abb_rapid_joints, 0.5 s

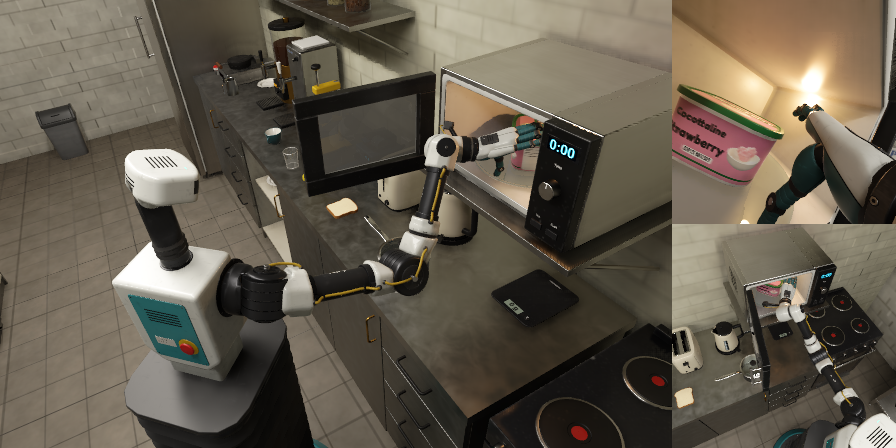R joints 62 48 81 152 77 -139, 528 -683 533, 29 -72 -63, 3 -65 75, 96, tips 15 -36 106, 21 130 107, 4 130 108, -13 131 104, -31 125 83. Torso joints 462. Camera -570 -602 1145, 74 30 -61, 31 -95 -10
MoveAbsJ [61.8,48.4,80.5,151.9,77.3,-138.6], vmax, fine, tool0;
g_MoveTo 96.0;
Set_thumb [15.3,-35.6,106.2];
Set_index [20.9,129.8,106.7];
Set_middle [4.0,130.5,108.0];
Set_ring [-12.9,130.8,104.4];
Set_little [-31.1,125.1,83.3];
Set_torso [461.9];

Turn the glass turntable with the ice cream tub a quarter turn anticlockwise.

MoveAbsJ [61.3,52.9,71.4,152.7,59.7,-153.5], vmax, fine, tool0;
Set_thumb [10.9,-37.9,104.2];
Set_index [20.4,130.4,106.3];
Set_middle [4.1,130.2,107.9];
Set_ring [-12.8,130.9,104.4];
Set_little [-31.7,125.4,83.7];
